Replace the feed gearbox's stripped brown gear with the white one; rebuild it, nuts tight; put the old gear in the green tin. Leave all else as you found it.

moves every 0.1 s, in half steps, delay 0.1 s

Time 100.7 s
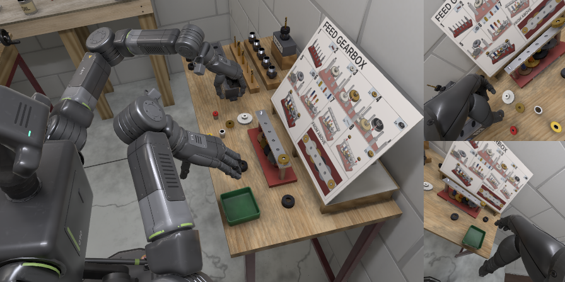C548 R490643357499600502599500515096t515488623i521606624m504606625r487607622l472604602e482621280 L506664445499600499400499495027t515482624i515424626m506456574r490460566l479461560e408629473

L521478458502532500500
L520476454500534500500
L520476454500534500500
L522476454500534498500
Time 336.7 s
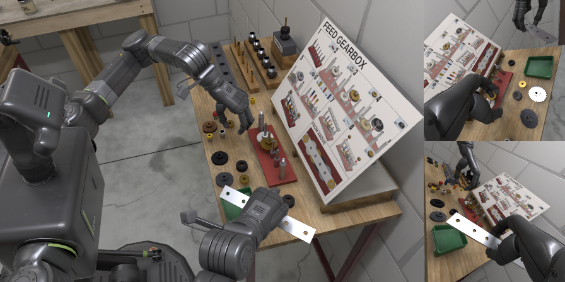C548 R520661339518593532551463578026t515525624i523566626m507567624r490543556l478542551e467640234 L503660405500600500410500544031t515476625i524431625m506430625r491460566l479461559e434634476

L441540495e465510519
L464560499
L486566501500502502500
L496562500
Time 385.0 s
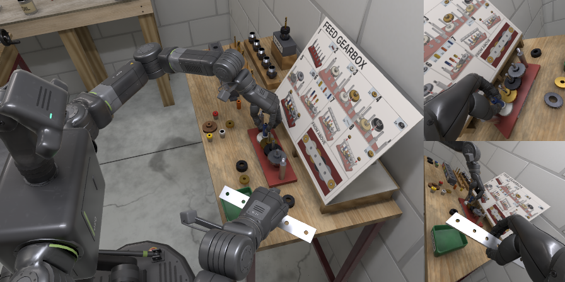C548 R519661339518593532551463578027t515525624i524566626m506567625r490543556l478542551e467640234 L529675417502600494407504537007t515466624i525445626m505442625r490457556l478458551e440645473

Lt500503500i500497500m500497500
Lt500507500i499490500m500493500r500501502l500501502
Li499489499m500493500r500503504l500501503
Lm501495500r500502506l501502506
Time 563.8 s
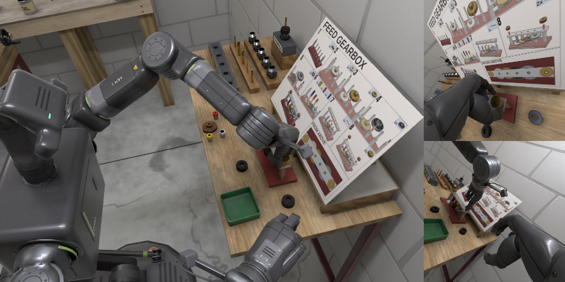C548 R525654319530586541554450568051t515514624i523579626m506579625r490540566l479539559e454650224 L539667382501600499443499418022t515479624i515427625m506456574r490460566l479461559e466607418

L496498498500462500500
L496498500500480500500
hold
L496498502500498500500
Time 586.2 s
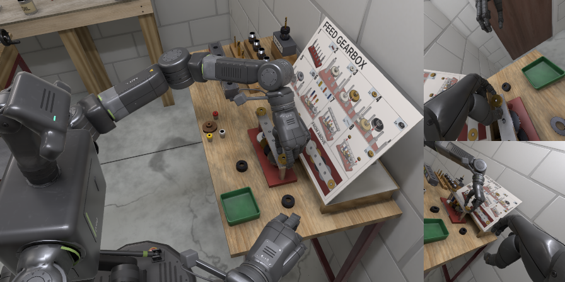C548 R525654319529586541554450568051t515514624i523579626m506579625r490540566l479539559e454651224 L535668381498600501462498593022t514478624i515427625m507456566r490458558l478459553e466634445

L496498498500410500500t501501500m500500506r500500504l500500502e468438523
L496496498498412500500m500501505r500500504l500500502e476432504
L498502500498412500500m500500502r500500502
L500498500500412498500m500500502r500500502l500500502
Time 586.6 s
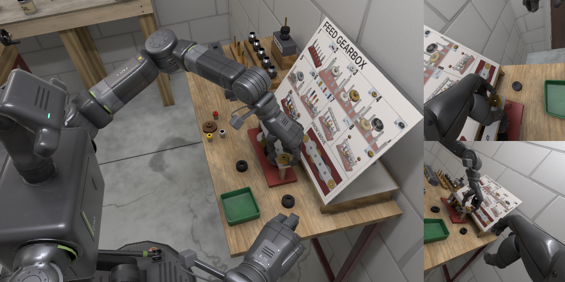C548 R525654319529586541554450568051t515514624i523579626m506579625r490540566l479539559e454650224 L536668380498600500414498550023t515479624i515427626m506457573r490459564l478460556e459622450

L498498500500410500500m500500501r500500502
L498496500500404500500l500500502e511450435
L498496500500400500500l501501502e516456419
L498496500500400500500e521470410
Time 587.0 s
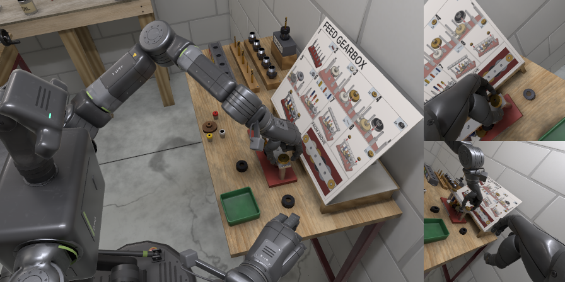C548 R525654319529586541554450568051t515514624i523579626m506579625r490540566l479539559e454650224 L538668381499600499401499485023t515479624i515427626m506457574r490460566l478460558e460611441

L498498500500400500500e526484404
L498494500502400500500e526496402
L496498500500408502500e527512408
L496500500500424502500e522520422
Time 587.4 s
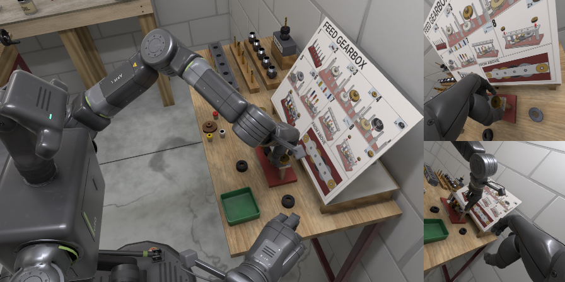C548 R525654319530586541554450568051t515514624i523579626m506579625r490540566l479539559e454650224 L539667382501600499430500429023t515479624i515427626m506457574r490460566l479461559e465607422

L498498500500442502500
L496498502500462500500
L496500502500478500500
hold
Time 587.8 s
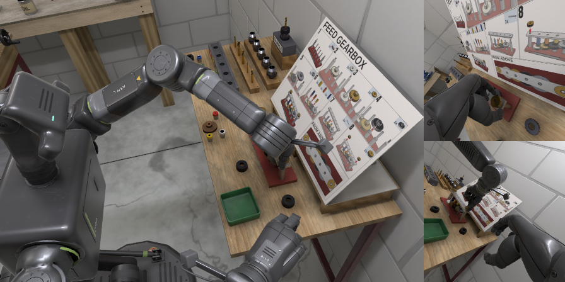C548 R525654319529586541554450568051t515514624i523579626m506579625r490540566l479539559e454650224 L539667383501600499467499405023t515479624i515427626m506457574r490460566l479461559e469610411

hold
hold
Lt500496501i500506500
L498498502500502500500
Lt500496500i500507499
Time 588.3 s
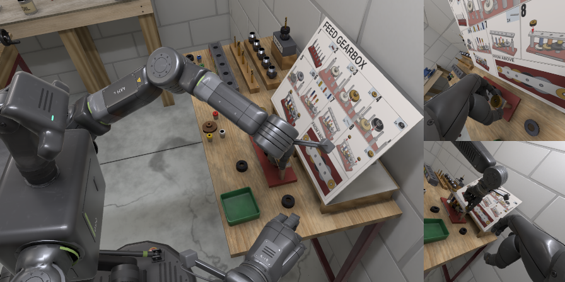C548 R525654319529586541554450568051t515514624i523579626m506579625r490540566l479539559e454650224 L539668383500600499471499404019t515478624i515430626m506457574r490460566l479461559e469611409

L496496502500504500500t500495500i500507500
L496496502500508500500t500495500i500501500
L496498500500514500500t500499500i500502500
L496498500500528500500t500495499i501507498r500500499
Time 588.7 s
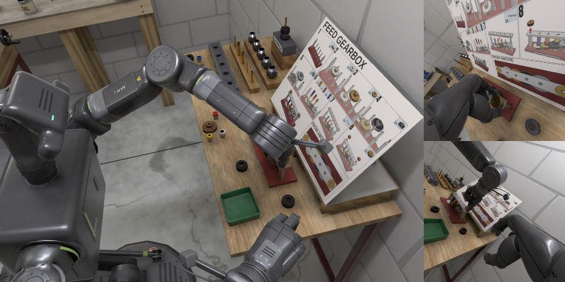C548 R525654319529586541554450568051t515514624i523579626m506579625r490540566l479539559e454650224 L539668383500600499466499406014t515474625i515433626m506457574r490460566l479461559e469610410

L496498502500544500500t500490497i501514496m500500497r500500497l500500498
L498498502498562500500t500487496i502517495l501500497e484482555
L498496502498576500500t500487496m500500497r500500497e479484568
L496496502498584500500t500486496m500500497r500500497l501499497e478494578
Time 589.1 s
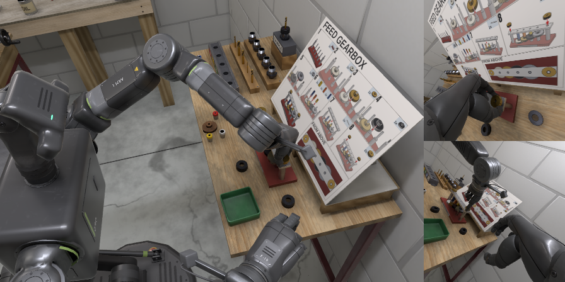C548 R525654319529586541554450568051t515514624i523579626m506579625r490540566l479539559e454650224 L539668382499600499435499424012t516473624i515435625m506456571r490460563l479461557e466608419

L496498500500588500500m500500497r500500497e479508584
L496496500500590498500m500500497r500500497l500500498e480518582
L496496500498592500500i503516495m500500497r500500497l500500498e480530580
L496496502498592500500e486540571
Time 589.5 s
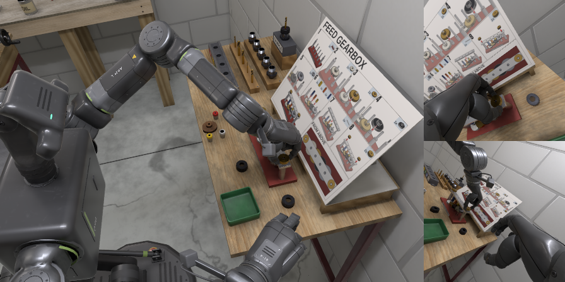C548 R525654319529586541554450568051t515514624i523579626m506579625r490540566l479539559e454650224 L538668381499600500402499480012t516472624i515434626m507456568r490460560l479461554e461608435

L496496502498592500500m500500497r500499498l500499498e491548561
L496496502498590500500e498552546
L496498502498586500500e506558530
L498496502498586500500m500499498r499499498l500499499e515560513
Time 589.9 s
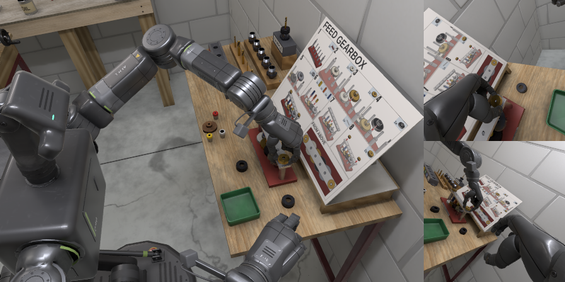C548 R525654319529586541554450568051t515514624i523579626m506579625r490540566l479539559e454650224 L537668380499600501407499538012t516472624i515434626m507456565r491459558l479460552e459617448

L498496502498586500500e524562496
L498498502498586502500e528554478
L498498502498584502500
L498496502500572500500
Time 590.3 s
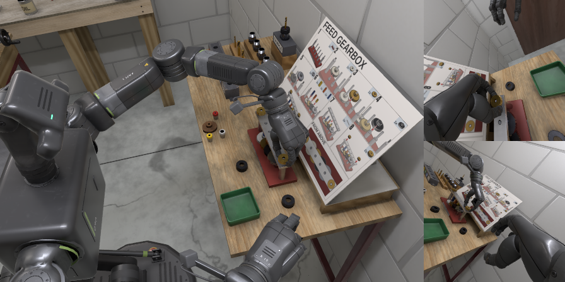C548 R525654319529586541554450568051t515514624i523579626m506579625r490540566l479539559e454650224 L536668381499600501454499589012t516472624i516434626m507455563r490458556l478459551e463629448

L496496502500558498500t500488497i502515496r500498499
L496496502500542500500t499493499i501510498l500499500
L496498502500526500500t499495499i501508498m500500501r500499500
L496498502500512500500r500501501l500500501
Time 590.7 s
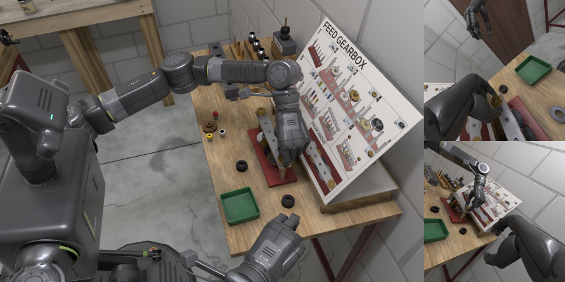C548 R525654319529586541554450568051t515514624i523579626m506579625r490540566l479539559e454650224 L535668381499600501489499599013t516473624i515434626m507455563r490457556l478458551e469634440

Lm500500502r500501502
Ll501501501
hold
Li501507499
Lt500498499i500503499
Lt500501500i500499500l499500500
L498498504500498500500t500501500
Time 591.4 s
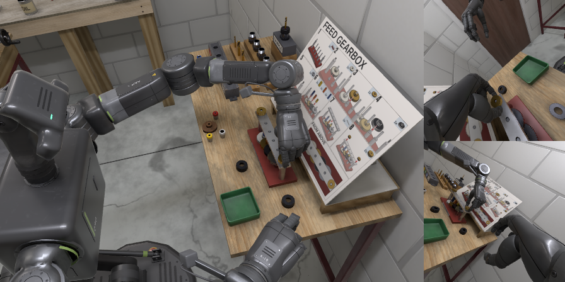C548 R525654319529586541554450568051t515514624i523579626m506579625r490540566l479539559e454650224 L535668381499600501494499600014t515474624i515433626m507455565r490458558l479459552e470635438

L498498504500496500500t500502500i500499500
L498498504500492500500t500503500i500498500
L498498502500486500500t500505500i500496500
L498498502500470500500i500495499m500501504r500500502l501500501e486490527
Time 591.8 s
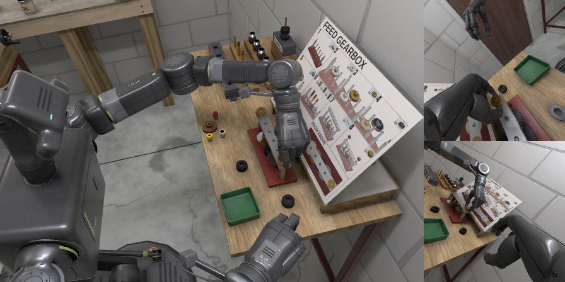C548 R525654319529586541554450568051t515514624i523579626m506579625r490540566l479539559e454650224 L535668381499600501490499599018t515476624i515430626m507455565r490458558l477459552e469634439

L496498502500450500500m500501507l502503503e477482542
L496498502500430498500i500499500m500501507r500503504l501502504e468474551
L496496500500416498500m500500505r500503504e465458543
L496498498500410500500r500502504l500500502e466438525
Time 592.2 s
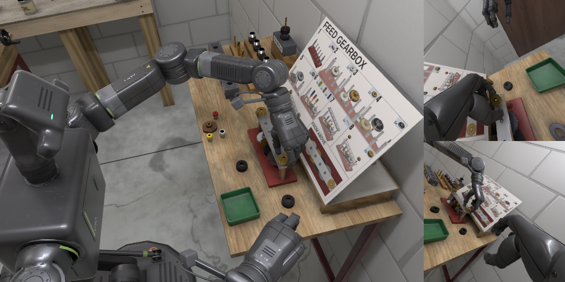C548 R525654319529586541554450568051t515514624i523579626m506579625r490540566l479539559e454650224 L536668381499600501450498587023t515479624i515426625m507457572r490460561l479461556e464631447

Re500494500 L498496498498410500500l500500502e474430504
L498496498498412498500r500500502e481430485
L498500498500412500500l501500502
L498496498500410500500r500499501
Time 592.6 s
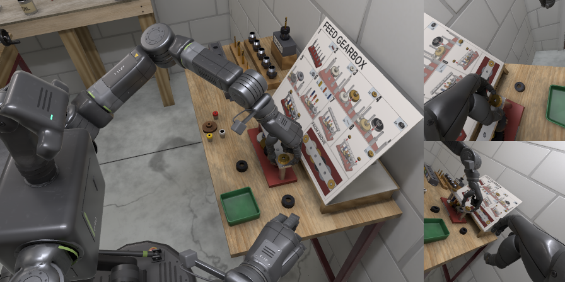C548 R525654319529586541554450568051t515514624i523579626m506579625r490540566l479539559e454650224 L537668380499600500411499546023t515479624i515427626m507456574r490461564l478461558e458617449

L498496500500404500500r500499501
L498498502500402500500l500500501e514456421
L500496502500400500500
L500496500500400500500
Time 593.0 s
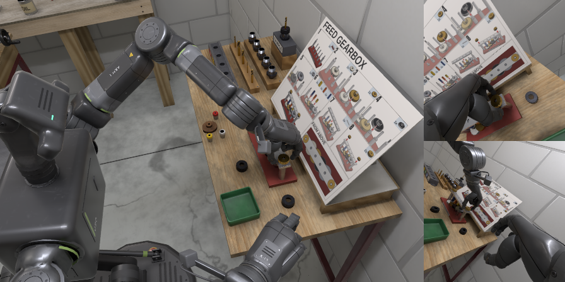C548 R525654319529586541554450568051t515514624i523579626m506579625r490540566l479539559e454650224 L538668381499600499402499479023t515479624i515427626m507456574r490460566l479461559e459606436

L498500500500400500500
L498500500502406500500
L496498500502420502500
L494498498500438502500
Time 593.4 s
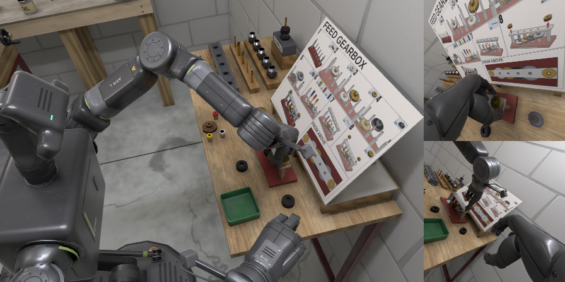C548 R525654319529586541554450568051t515514624i523579626m506579625r490540566l479539559e454650224 L539668383501600499446500416023t515479624i515427626m507456574r490460566l479461560e465605418

L496498500498458502500
L496498502500476500500
L496498502500490500500
hold
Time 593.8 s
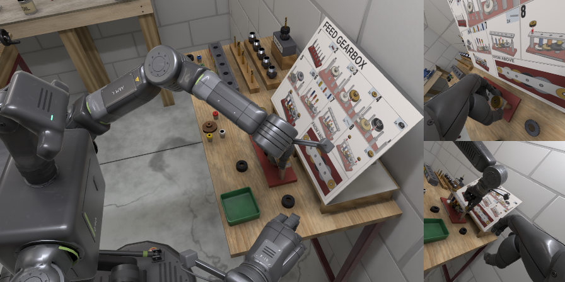C548 R525654319529586541554450568051t515514624i523579626m506579625r490540566l479539559e454650224 L539668383501600499471500404023t515479624i515427626m507456574r490460566l479461560e468609409

hold
Lt500499500i500502500
L498498500t500495500i500506500
L498498500500502500500
Lt500496500i500506500
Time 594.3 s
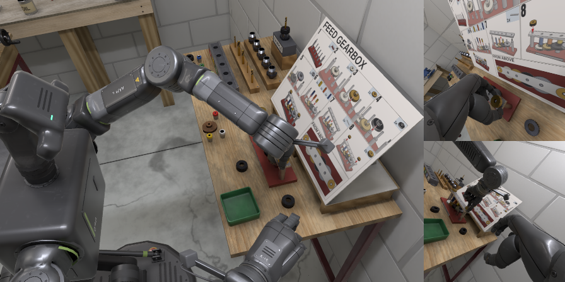C548 R525654319529586541554450568051t515514624i523579626m506579625r490540566l479539559e454650224 L539668383500600499471499404018t515477624i515431626m507456574r490460566l479461560e469609409

L498498502500506500500t500496500i500506500
L496498502500510500500t500496500i500501499
L496498502500520500500t500499500i500504499
L496498502500532500500t500494498i501510497m500500499r500500499l500500499
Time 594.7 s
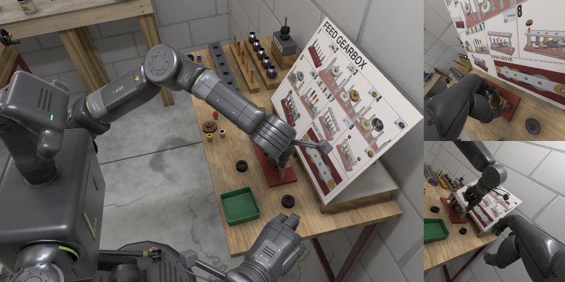C548 R525654319529586541554450568051t515514624i523579626m506579625r490540566l479539559e454650224 L539668383500600499465499406014t515473625i515432626m507456574r490460566l479461560e468609410

L498496502500544500500t500489497i502516496m500500497r500500497l501500497
L498496500498556500500t501487496i503516495
L496496500498566500500i502515496m500500497r500500497l501500497
L496498500500572498500t500487497m500500497r500500497l500500497e481494568
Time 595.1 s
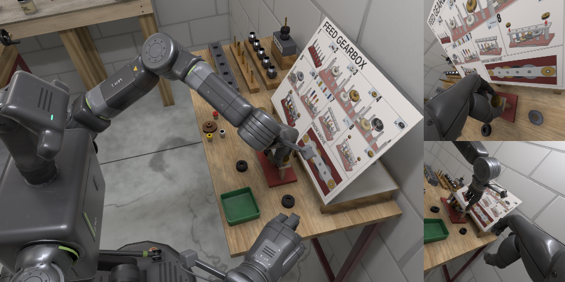C548 R525654319529586541554450568051t515514624i523579626m506579625r490540566l479539559e454650224 L539668382499600499434499425012t516473624i515435625m507456571r490460563l479461557e466607418

L496498500500576498500m500500497r500500497e480500570
L496498500498576500500m500500497r500500497l500500498e482510572
Re502506502 L498498502498576500500m500500497r500499497l500499498e485522569
L496498502498576500500e485528565
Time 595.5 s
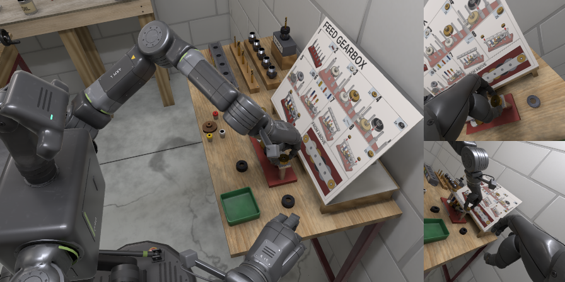C548 R525654319529586541554450568051t515514624i523579626m506579625r490540566l479539559e454649224 L538668381499600500407499464012t516472624i515434626m507456568r490460560l479461554e461607433

L496500502500576500500m500500497r500499498l500499498e489536559
L498498502500578500500e494542551
L496498502498578500500e499548542
L496498502498576500500m499499499r499499499l500499499e504550530
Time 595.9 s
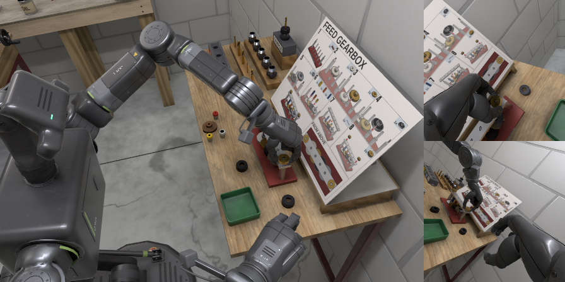C548 R525654319529586541554450568051t515514624i523579626m506579625r490540566l479539559e454650224 L537668380499600500404499528012t515472624i515435626m507456564r491459557l479460552e459614446

L496498502500576500500
L496498502500576500500
L498498504500578500500r500498499l500499500
L498498504500576500500
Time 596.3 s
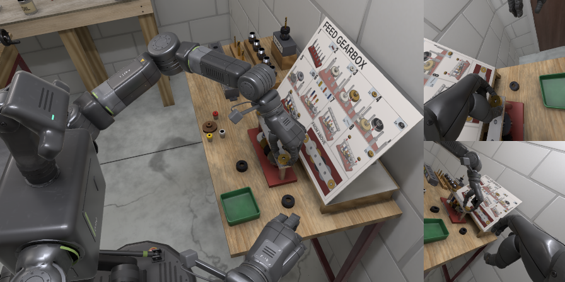C548 R525654319529586541554450567051t515514624i523579626m506579625r490540566l479539559e454651224 L536668380499600500428499570013t515472624i515434626m506455563r490458556l478459551e460625450

L498498504500570500500
L498498504500562500500e527520458
L498498504500552500500
L496498504500540498500
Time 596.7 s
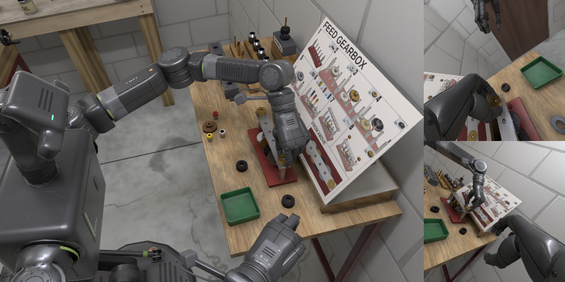C548 R525654319530586541554450568051t515514624i523579626m506579625r490540566l479539559e454650224 L535668381499600500472499596013t516472624i515434626m506455563r490457556l478458551e466633444

L496498504500526500500
L496498502500516500500t499489497i503514496
Lt499491497i502513496
Lt499489497i502514496
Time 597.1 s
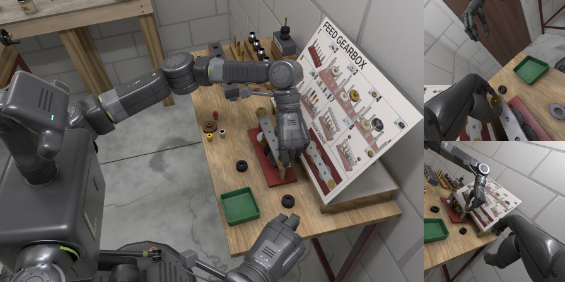C548 R525654319529586541554450568051t515514624i523579626m506579625r490540566l479539559e454650224 L535668381499600500494500600013t515472624i515434626m506455563r490457556l478458551e469634439

L498498504502500500500t500488497i502515496
hold
hold
Lt500491498i502512497
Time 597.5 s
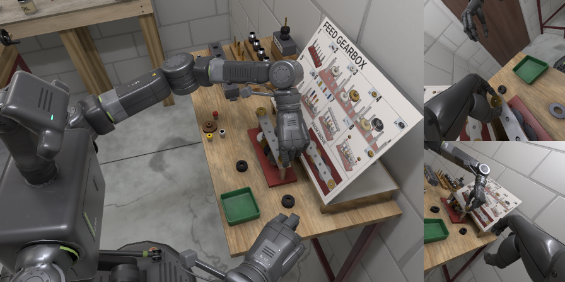C548 R525654319529586541554450568051t515514624i523579626m506579625r490540566l479539559e454650224 L535668381499600501494499600012t515472624i515434626m506455563r490457556l478458551e469634438

L498498502500498500500t500497499i501504499
L498498502500496500500t500501500i500499500
L498498502500496500500t500501500
L498498502500492500500t500502500i500499500
L498498502500484500500t500503500i500498500
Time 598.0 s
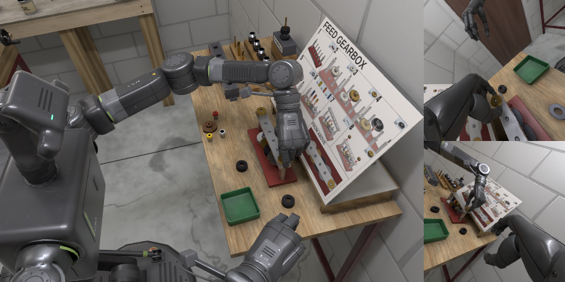C548 R525654319529586541554450568051t515514624i523579626m506579625r490540566l479539559e454650224 L535668381499600501492499600015t515473624i515432626m506455563r490457556l478458551e469634438

L498498502500466498500t500506500i500494500m500500502r500501501l500501501
L498496502500446498500t500504500i500495499m500501505r500501502e475480544
L496496500500426500500i500498499m500500506r500502506l501502505e468466547
L496496500500414500500t500501500m500500506r500501504l501501503e463450539
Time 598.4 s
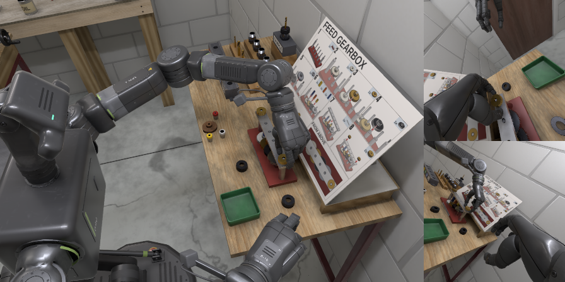C548 R525654319529586541554450568051t515514624i523579626m506579625r490540566l479539559e454651224 L536668381499600501462499593022t515478624i515427625m506456567r490458557l478459552e466632445

L496498498500410498500m500500505r500501507l501501505e466434523
L496498500498410498500m500500502r500501505l500501504e474426500
L496500500498412500500m500500502r500501503l500501504
L498496498498412500500m500500502r500500501l500500502
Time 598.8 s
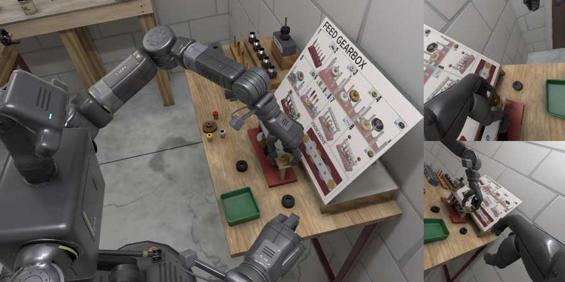C548 R525654319529586541554450568051t515514624i523579626m506579625r490540566l479539559e454650224 L537668381499600500413499550023t514479624i515427625m506456572r490460565l478461558e459619449

L498500500500408500500r500500501
L500496500500404500500e506446427
L498496500500400500500m500500501e513454413
L498496500500398500500e521474408
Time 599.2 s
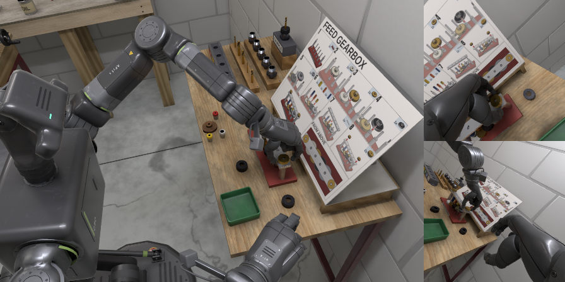C548 R525654319529587541554450568051t515514624i523579626m506579625r490540566l479539559e454650224 L538668381499600499401499485023t515479624i515427625m506456574r490460566l479461559e458607439

L498492500500400500500e533506415
L496498502500402502500e540528419
L498500500500410502500
L496500500500424502500
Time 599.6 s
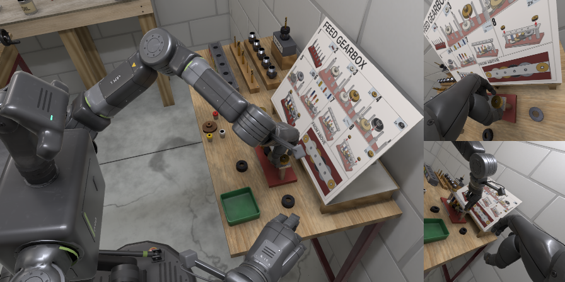C548 R525654319529586541554450568051t515514624i523579626m506579625r490540566l479539559e454650224 L539668383500600498436499423023t515479624i515427625m506456574r490460566l479461559e465606422

L496498500500442502500
L496498500500460500500
L496500500500478500500
hold
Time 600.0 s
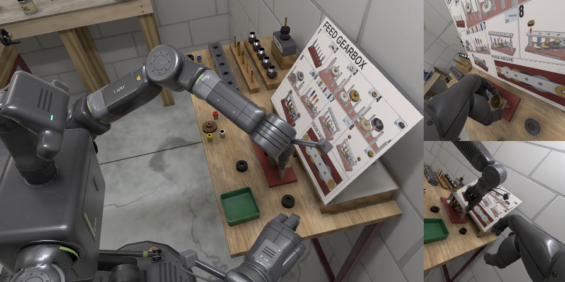C548 R525654319529586541554450568051t515514624i523579626m506579625r490540566l479539559e454650224 L539668383501600499469499405023t515479624i515427625m506456574r490460566l479461559e469610411

hold
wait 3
Lt501496500i500504500
hold
Lt500496500
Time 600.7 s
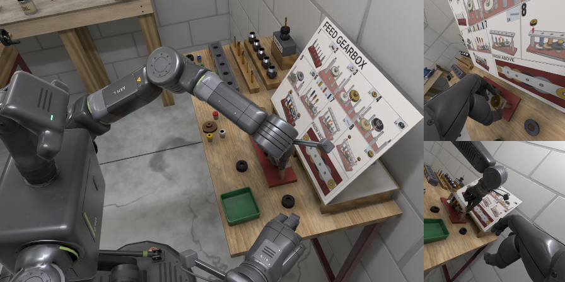C548 R525654319529586541554450568051t515514624i523579626m506579625r490540566l479539559e454650224 L539668383501600499471499404021t515478624i515428625m506456574r490460566l479461559e469611410

Lt500497500i500504500
Lt500497500
Lt500497500i500504500
Lt500498500i500502500
Lt501489497i501511497m500500498r500500498l500500498
Lt502479493i503520493m500500497r500500497l501500497
Lt502476492i503523492m500500497r500500497
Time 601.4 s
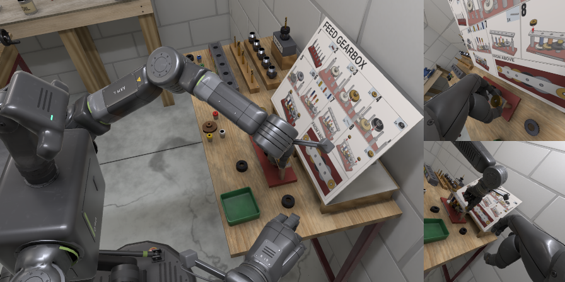C548 R525654319529586541554450568051t515514624i523579626m506579625r490540566l479539559e454650224 L539668383501600499471499404014t515474624i515432625m506456574r490460566l478461559e469611410

Lt502476492i503523492m500500497r500500497l501499497
Lm500500497r500500497
Lm500500497r500500497l500500498
Lm500500497r500500497l500500498
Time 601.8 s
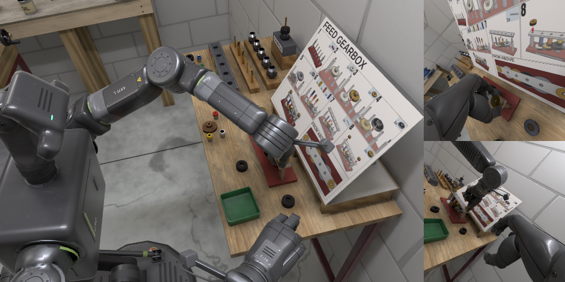C548 R525654319529586541554450568051t515514624i523579626m506579625r490540566l479539559e454650224 L539668383501600499471499404012t515472624i515434625m506456569r490460561l479460555e469611410

L496498502500502500500
L496498502500510500500m500500497r500499497l500499498
L498498502500520500500
L498498502500530500500m500500497l500499498e492486521
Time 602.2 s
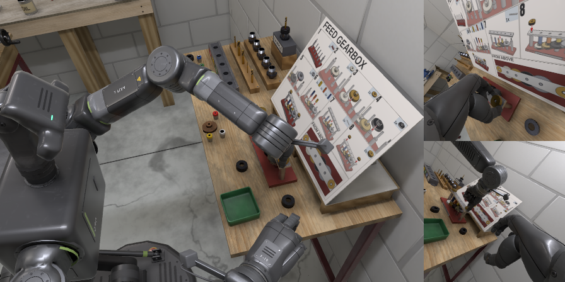C548 R525654319529586541554450568051t515514624i523579626m506579625r490540566l479539559e454650224 L539668383500600499468499405012t515472624i515434625m506456566r490460558l479460553e469610411

L498498502500540500500
L498498502500546500500m500499498r499499499l500499499
L498498502500552500500
L498496502500554500500
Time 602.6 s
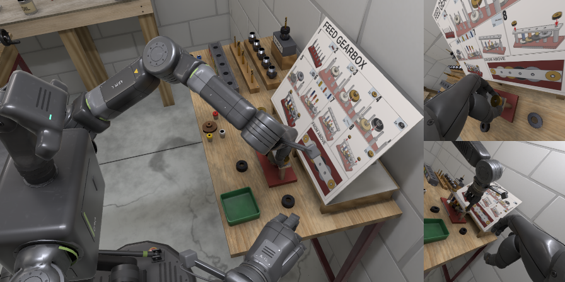C548 R525654319530586541554450568051t515514624i523579626m506579625r490540566l479539559e454650224 L539668382500600499447499415012t516472624i515434625m506456563r490459557l479459551e467608417

L496496502500556500500t501476492r500498499e484494551
L496496502498556498500e484498553
L496496502498556498500e486504553
L496498502500554500500e488510549
